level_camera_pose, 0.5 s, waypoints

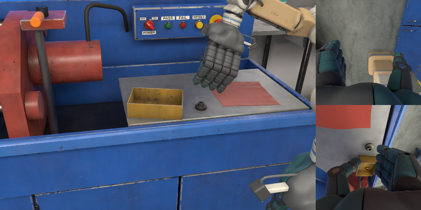R 160 393 942, -35 92 -18, 18 -12 -98, 47, tips 0 -38 180, 43 35 184, 14 35 184, -14 35 184, -43 35 184. L 243 448 349, 0 100 0, -20 0 98, 156, tips 0 97 180, 43 -93 183, 14 -93 183, -14 -93 183, -43 -93 183. Camera 495, 0 46 89, 100 -1 0
R540598485465592482518488402047t500500500i500500500m500500500r500500500l500500500 L561612337500600500480500598156t500500500i500500500m500500500r500500500l500500500

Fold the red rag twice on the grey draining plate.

R553599488478597489566506425047
